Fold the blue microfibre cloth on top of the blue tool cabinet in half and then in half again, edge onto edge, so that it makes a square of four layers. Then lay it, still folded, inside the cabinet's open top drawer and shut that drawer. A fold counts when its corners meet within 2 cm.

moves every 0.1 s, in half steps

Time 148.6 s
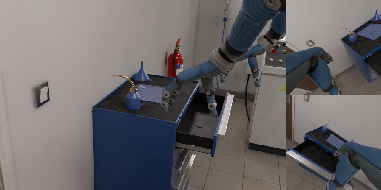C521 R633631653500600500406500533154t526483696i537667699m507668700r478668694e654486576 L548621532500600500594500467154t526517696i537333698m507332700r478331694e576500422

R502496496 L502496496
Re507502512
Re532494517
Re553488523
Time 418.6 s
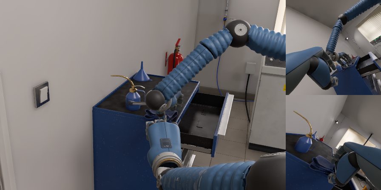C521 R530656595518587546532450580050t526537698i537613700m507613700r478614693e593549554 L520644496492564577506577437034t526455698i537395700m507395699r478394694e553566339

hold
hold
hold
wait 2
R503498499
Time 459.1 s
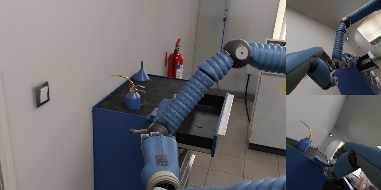C521 R533659577524569568523428565078t557553698i537649702m507664699r478664694e587563529 L515644472492564577506577437034t526455698i537395700m507395699r478394694e562562327

R507528508505500498500i500505499
R510540511508500497500i500505499
R509542513510500498500
R512536517507500499500
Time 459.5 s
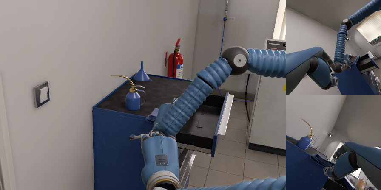C521 R534665578525566571522425562079t557554697i537655701m507664699r478664694e587571529 L515644472492564577506577436034t526455698i537395700m507395699r478394694e562562327

R514526522504500500500i500502500
R513514528
R514506531i500502500
R513500533500498500500i500503500
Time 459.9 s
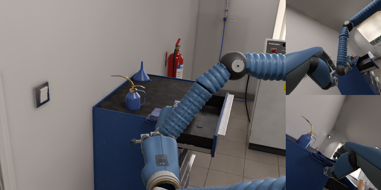C521 R536669583526564572522424561081t557554697i537657701m507664699r478664694e586575530 L516644472492564577506577437034t526455698i537395700m507395699r478394694e562562327

R514498531i500503499 L504498502
R513496528i500505499
R511494523
R508488515
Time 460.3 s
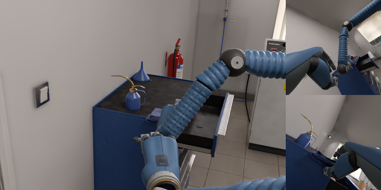C521 R537669587525564572521423561084t557554697i537663700m507664699r478664694e587572534 L516644472492564577506577437034t526455698i537395700m507395699r478394694e562562327

R506482507
R504478502
R504476502
R504478502497502501500t500501500
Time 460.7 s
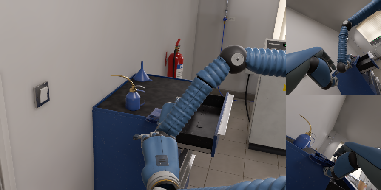C521 R538666588525564572521424561084t557554697i537664700m507664699r478664694e587569534 L516644472492564577506577437034t526455698i537395700m507395699r478394694e562562327

R505478504492502503500
R506478507489500504500
R507476510487500505500
R507478510487500505500
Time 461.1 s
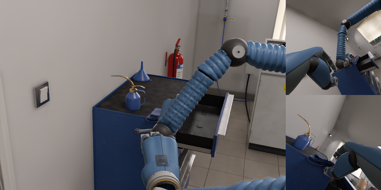C521 R538663589523569569523427565083t557555697i537664700m507664699r478664694e588562537 L516644472492564577506577437034t526455698i537395700m507395699r478394694e562562327

R507474510487502505500
R504476511485502504500e509466518
R506476511482502505500
R507476512480502506500
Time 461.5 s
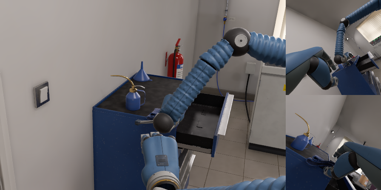C521 R538660590521575562525434571083t557555697i537664700m507664699r478664694e590553541 L516644472492564577506577437034t526455698i537395700m507395699r478394694e562562327

R509476513479502508500
R508476515477500507500
R508478517477500507500
R508478517477500507500
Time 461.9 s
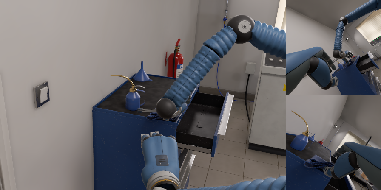C521 R539657592517584552527446579083t557555697i537664700m507664699r478664694e594542549 L516644472492564577506577437034t526455698i537395700m507395699r478394694e562562327

R508478515477502507500
R508480515480502506500
R507484512482502505500
R505490509489502504500
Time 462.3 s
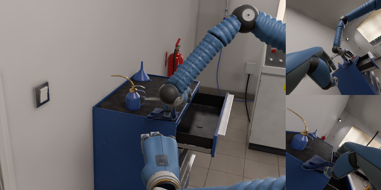C521 R540654594514590540530457585083t557555697i537664700m507664699r478664694e599534558 L516644472492564577506577437034t526455698i537395700m507395699r478394694e562562327

hold
hold
hold
hold
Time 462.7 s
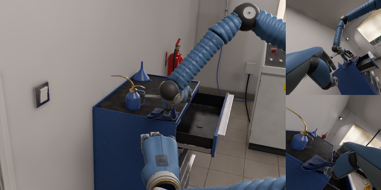C521 R540654594513591538531459586083t557555697i537664700m507664699r478664694e600533559 L516644472492564577506577437034t526455698i537395700m507395699r478394694e562562327

Rt505473503i500506498
R505496503i501489503
Rt505475501i502485504
Rt501481499
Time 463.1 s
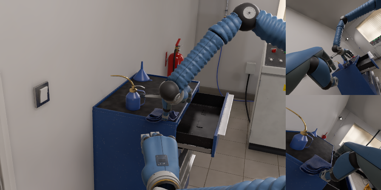C521 R540654594514591538531459586105t562529700i538655702m507664699r478664694e600533559 L516644472492564577506577437034t526455698i537395700m507395699r478394694e562562327

Rt500482498i500485502
Rt499481498i499485502
Rt499482497i499485501
Ri499485501
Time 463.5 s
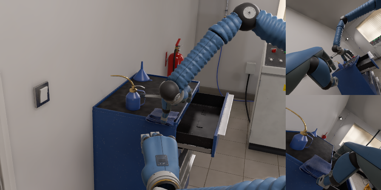C521 R540654594514591538531459586119t562506697i538636705m507664699r478664694e600533559 L516644472492564577506577437034t526455698i537395700m507395699r478394694e562562327

Ri499485500
Ri499486500
Ri500490499
Ri500493499
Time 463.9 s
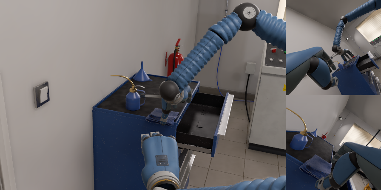C521 R540654594514591538531459586116t562499696i537619705m507664699r478664694e600533559 L516644472492564577506577437034t526455698i537395700m507395699r478394694e562562327

Ri500496499
R503498499i500496499
R500502491i500496499
R497506483i500496499
